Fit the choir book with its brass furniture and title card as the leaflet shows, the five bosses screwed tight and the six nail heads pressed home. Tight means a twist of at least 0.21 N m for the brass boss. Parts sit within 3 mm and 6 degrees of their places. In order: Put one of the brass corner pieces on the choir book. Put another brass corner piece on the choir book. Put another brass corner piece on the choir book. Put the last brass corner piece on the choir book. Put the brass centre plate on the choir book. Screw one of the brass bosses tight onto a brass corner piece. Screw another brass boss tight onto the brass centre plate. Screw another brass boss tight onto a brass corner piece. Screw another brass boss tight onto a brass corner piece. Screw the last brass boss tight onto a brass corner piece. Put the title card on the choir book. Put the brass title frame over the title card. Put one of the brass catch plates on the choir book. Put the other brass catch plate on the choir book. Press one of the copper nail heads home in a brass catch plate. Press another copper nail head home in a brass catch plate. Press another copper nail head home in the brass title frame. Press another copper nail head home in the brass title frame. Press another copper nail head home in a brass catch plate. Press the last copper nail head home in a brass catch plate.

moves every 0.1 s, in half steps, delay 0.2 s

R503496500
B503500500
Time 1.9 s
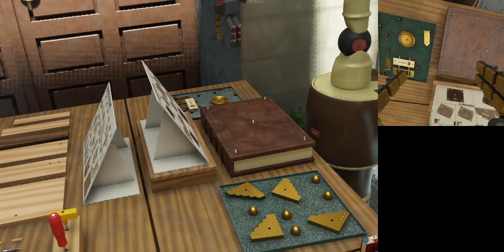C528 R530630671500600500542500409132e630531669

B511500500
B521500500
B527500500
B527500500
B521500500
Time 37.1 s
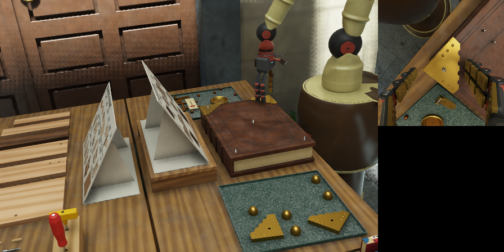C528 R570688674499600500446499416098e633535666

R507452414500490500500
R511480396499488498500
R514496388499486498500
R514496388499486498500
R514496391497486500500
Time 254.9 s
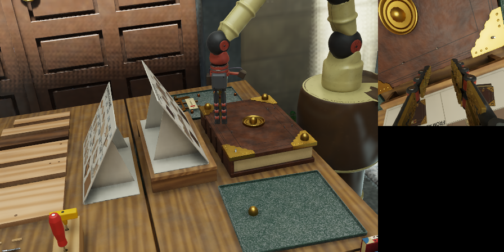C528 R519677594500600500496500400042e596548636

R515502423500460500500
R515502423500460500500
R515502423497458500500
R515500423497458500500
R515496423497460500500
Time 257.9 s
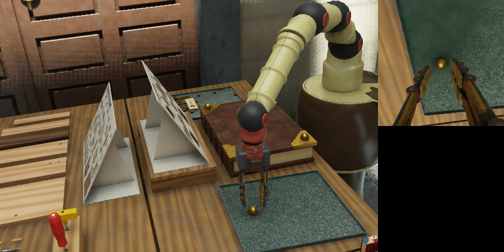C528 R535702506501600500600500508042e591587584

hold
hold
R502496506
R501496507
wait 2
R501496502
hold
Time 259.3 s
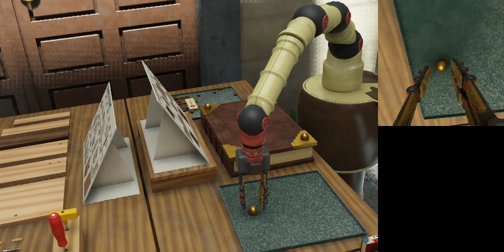C528 R535708506501600500600499508042e590591583

hold
hold
hold
R501498502500500500477
hold
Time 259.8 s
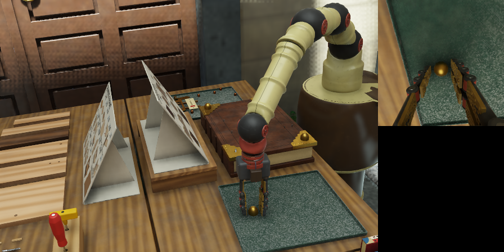C528 R535711506500600500600500508042e590592583

hold
R501494504
hold
hold
hold
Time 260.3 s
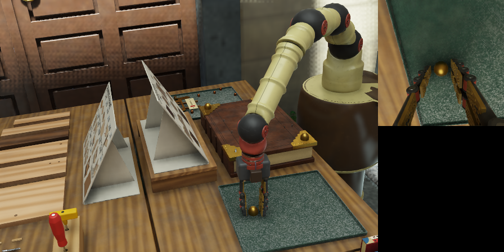C528 R535711506501600500600500508038e590592583

hold
hold
hold
hold
hold
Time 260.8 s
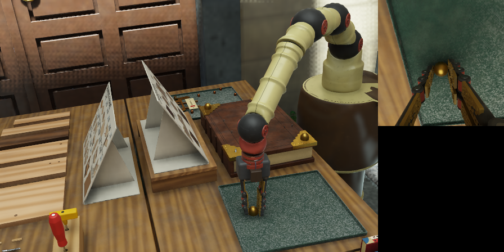C528 R535711506500600500600500508029e590592583

R501484502
R501470502
R501450502
R504442505500498500500
R503436503500486500500
R503440503500472500500
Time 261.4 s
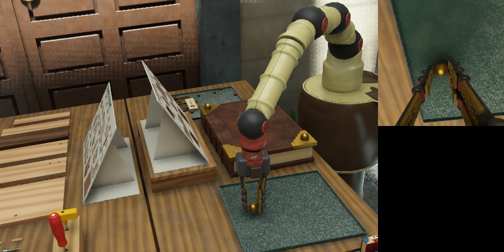C528 R535705506500600500600500508029e591588584

R501442502500464500500
R503442500500462500500
R501440502500460500500
R500436503500460500500
R499440511500460500500
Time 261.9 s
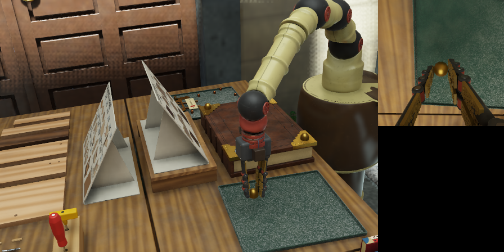C528 R535691506500600500594500534029e593581586

R498446520500460500500
R498460535500460500500
R497472547500460500500
R496486555500460500500
R494492556500460500500
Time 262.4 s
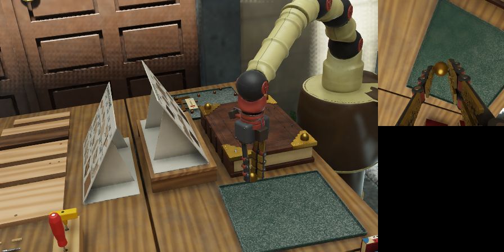C528 R535679510500600500576500565029e595573592

R494498559502460499500
R495498558503462500500
R494498556501462502500
R495498558500460500500
R495498558500460500500
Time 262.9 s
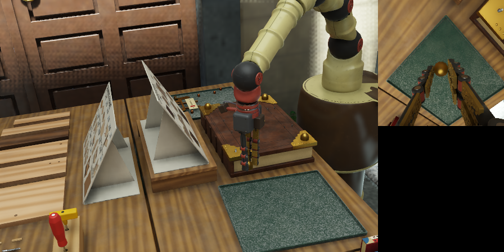C528 R533679525500600500546500589029e595566600

R493496558500460500500
R493496558500460500500
R494496559500460500500
R493496558500462500500
R493498558500460500500
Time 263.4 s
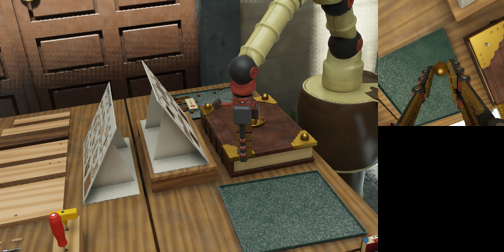C528 R531679539500600500512500599029e596560608

R493500558503460500500
R493496558501460502500
R495496558500462500500
R495496558500462500500
R495500558500466500500
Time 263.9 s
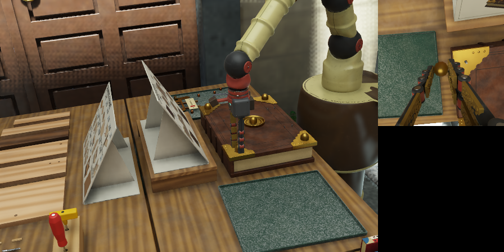C528 R529680553500600500477500597029e596556615

R496504555502474499500
R496514542502486499500
R496524529501494502500
R498530517
R502524509
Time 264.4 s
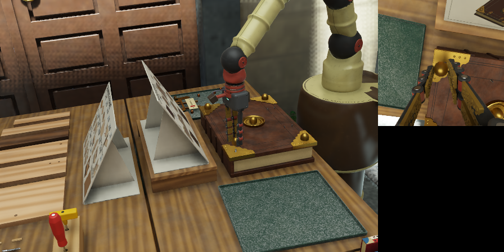C528 R528683565500600500459500591029e595554620

hold
R503500503
hold
R503496503
hold
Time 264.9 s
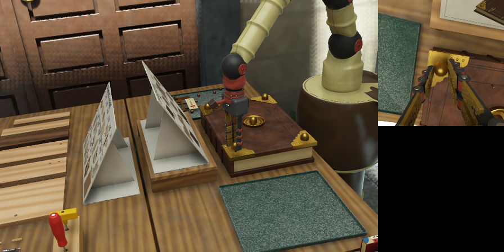C528 R528687566500600500458500591029e595556620

R501498502
R503500503
R503502503
R501502504
R500502503
R500502503
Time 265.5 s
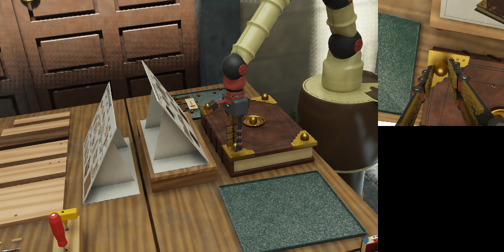C528 R528688566500600500458500591029e594556619

R501502502
R503502503
R503502503
R501502504
R501500504
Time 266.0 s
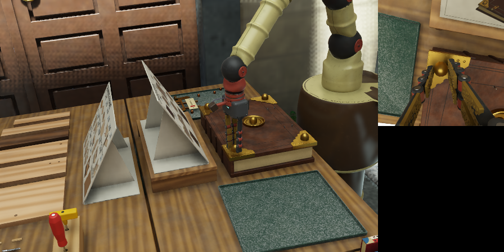C528 R528689566500600500459500591028e594557619

hold
hold
R501500504499542498500
R501500504499586498500
R503500503499610498500
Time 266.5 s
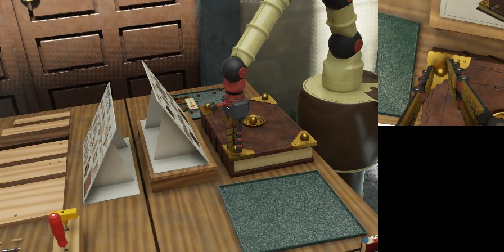C528 R528689566500600500476500597028e594557619

R503500503500610500500
R503500503500610500500
R503500503500612500500
R503500503500612500500
R503500503498612501500
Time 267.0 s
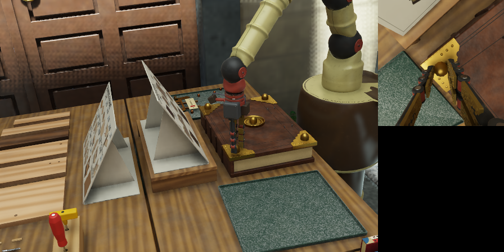C528 R528689565500600500566500575028e593557619

R503500503498610501500
R501500504500610500500
R501500504500610500500
R501500504500612500500
R501500504500612500500
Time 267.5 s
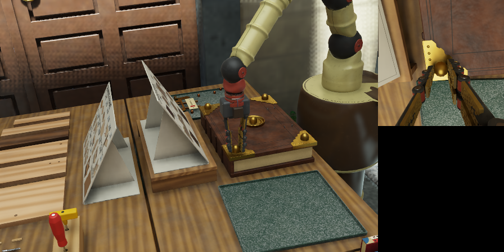C528 R527690565500600500600500499028e593557619

R501500504500612500500
R503500503500610500500
R504500505500610500500
R504500505500610500500
R504500505500610500500
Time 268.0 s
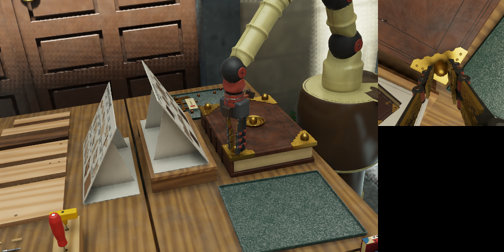C528 R527690565500600500556500417028e593557619

R504500505500610500500
R504500505500612500500
R503500503500612500500
R503500503500610500500
R504500502500610500500
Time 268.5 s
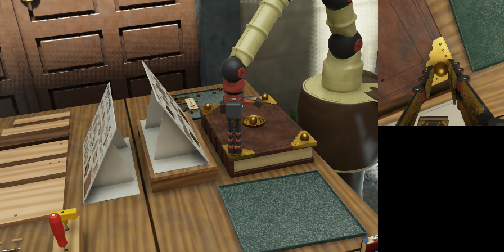C528 R527690566500600500463500407028e593557619

R504500502500610500500
R504500502500610500500
R504500502500610500500
R504500502500610500500
R501500502500610500500
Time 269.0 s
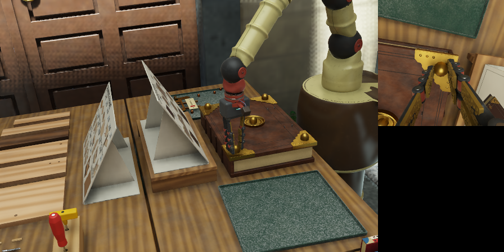C528 R528690566500600500403500477028e593557619

R501500502500610500500
R501500502500604500500
R501500502500568500500
R501500502498528501500
hold
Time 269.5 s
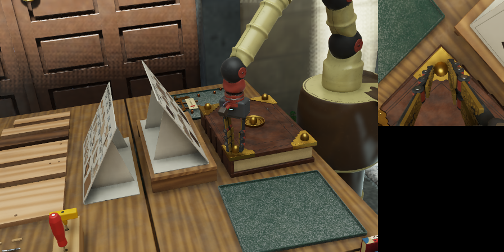C528 R528690566500600501420500560028e593557619

hold
R501498502500500500500
R501498502500500500514
R501498502500500500510
hold
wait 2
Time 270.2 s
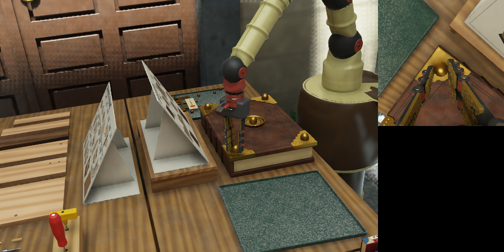C528 R528690566500600500421500561030e593557619

hold
R503494503500492500500
R503494503500456500500
R501496504500414500500
R501496504500390500500
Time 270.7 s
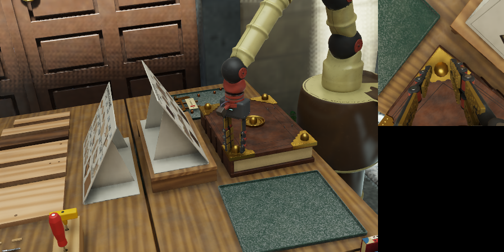C528 R528690566500600501410500544038e594557619

R501496504500386500500
R501496502500386500500
R501498502500386500500
R500496503500386500500
R500496503500386500500
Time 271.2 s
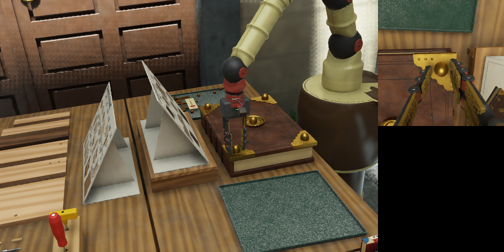C528 R528690566499600500410500457038e594557619

R501496504500386500500
R503496503500386500500
R503496503500386500500
R501496502500384500500
R500496503502384499500
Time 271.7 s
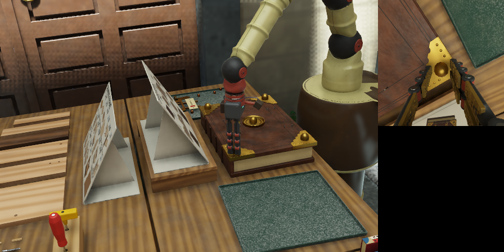C528 R528690566499600500498500400038e594557619

R500496503500386500500
R501496502500386500500
R503496503500386500500
R503496503500386500500
R501498504500386500500
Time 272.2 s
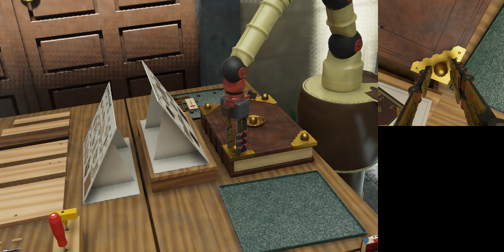C528 R528690566500600500584500445038e594557619

R501498504500386500500
R501496502500386500500
R501496502500386500500
R501496502500386500500
R500496503500386500500
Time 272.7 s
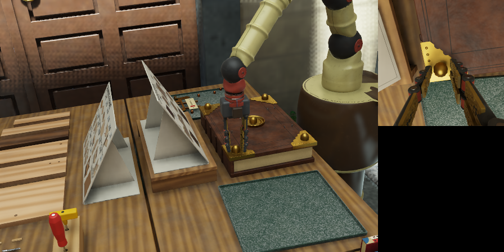C528 R528690565500600500595500532038e594557619

R500496503498386501500
R501496504498386501500
R501498504500392500500
R503496503500430500500
R501496502500472500500
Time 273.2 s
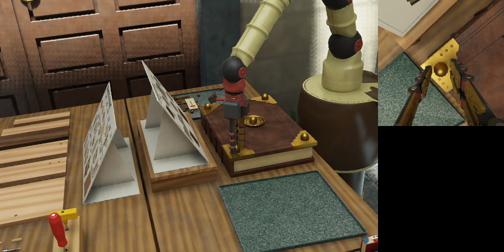C528 R528690566500600500525500597038e594557619

hold
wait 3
R501498502500500500480
hold
hold
hold
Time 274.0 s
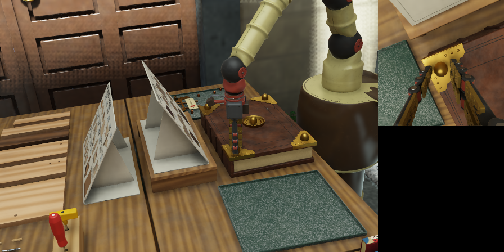C528 R528690565500600500513500599038e593557619

hold
hold
hold
hold
R501496504500508500500
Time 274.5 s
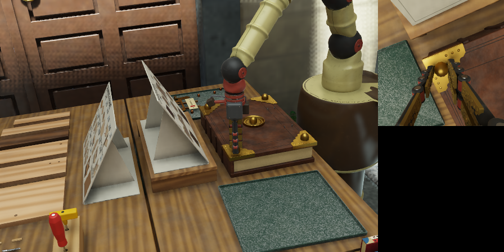C528 R528690565500600500513500599028e593557619

R503496503500544500500
R503496503500586500500
R503496503500610500500
R503498503500614500500
R503498503500614500500
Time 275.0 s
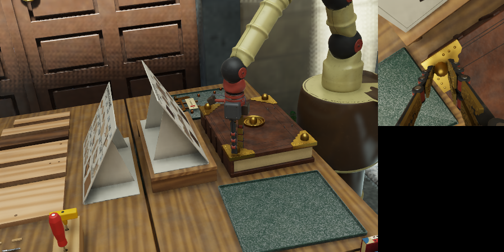C528 R528690565500600500550500586028e594557619

R503498503500614500500
R503498503500614500500
R503498503500614500500
R503498503500614500500
R503498503500614500500
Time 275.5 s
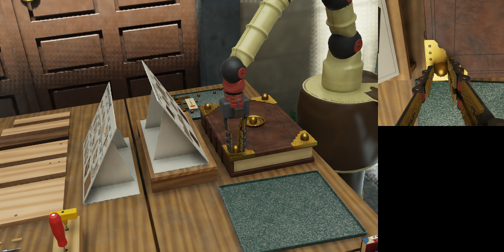C528 R527690565500600500600500494028e593557619

R504498502500614500500
R504498502498616501500
R504498502498616501500
R504498502500614500500
R504498502499614498500
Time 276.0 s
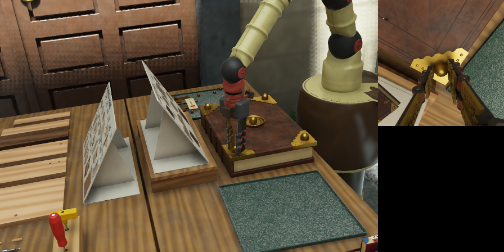C528 R527690566499600500556500417028e594557619

R503498500499614498500
R503498500499614498500
R503496500497614500500
R503496500498614501500
R503496500498614501500
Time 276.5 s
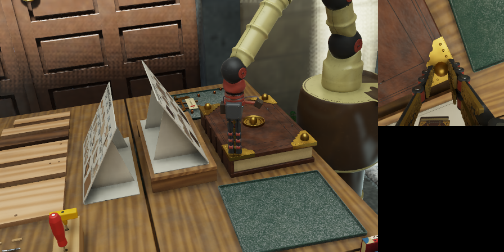C528 R528690566500600501452500412028e593557619

R503496500498616501500
R500496500497616500500
R500496500498614501500
R501496502498614501500
R501498502498614501500
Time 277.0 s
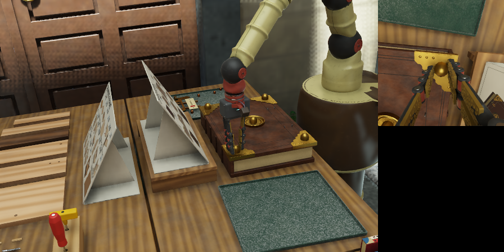C528 R528690566500600501401500484028e593557619

R501498502498608501500
R500498503500570500500
R500498503500528500500
hold
hold
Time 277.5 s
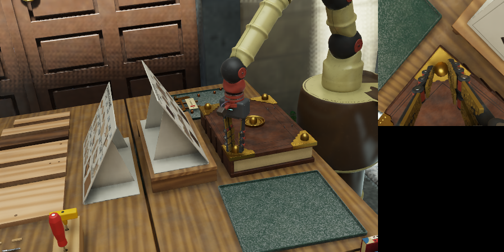C528 R528690566501600500421500561028e593557619

hold
R500498503500500500514
R500498503500500500510
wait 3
R503496503
R503494503500492503500
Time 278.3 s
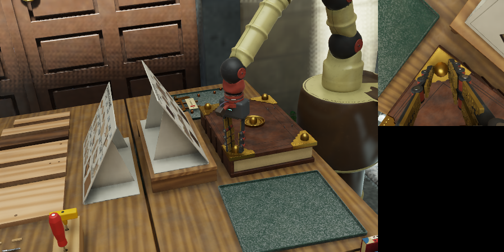C528 R528690566501600500421500561038e593558619

R503494503498456501500
R504496502500414500500
R503496503500390500500
R501496502500386500500
R503496503500386500500
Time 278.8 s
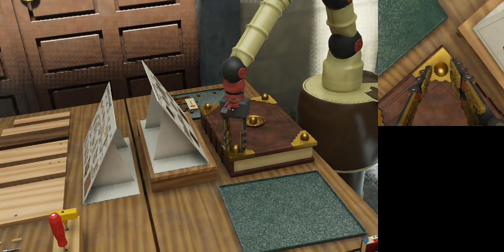C528 R528690566500600500401500516038e593557619

R503496503500386500500
R501496502500386500500
R500496503500386500500
R500496503500386500500
R501496504500386500500
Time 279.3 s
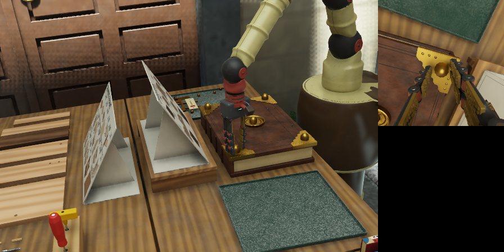C528 R528690566500600500427500432038e594557619

R503496503500386500500
R503496503500386500500
R501496502500386500500
R500496503500386500500
R500498503500386500500
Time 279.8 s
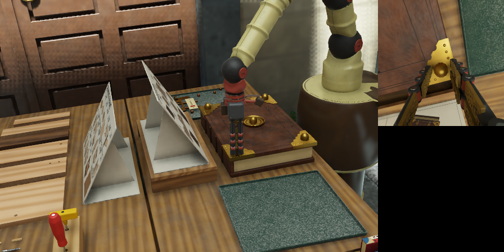C528 R528690566500600500518500402038e594557619

R501498504500386500500
R501496504500386500500
R501496504500386500500
R501496502500386500500
R501496502500384500500
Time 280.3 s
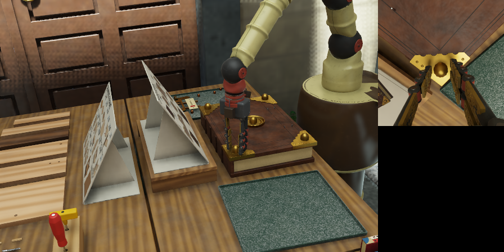C528 R528690566500600500593500462038e593557619

R501496502500384500500
R501496502500386500500
R501496502500386500500
R501496502498386501500
R503496503498386501500
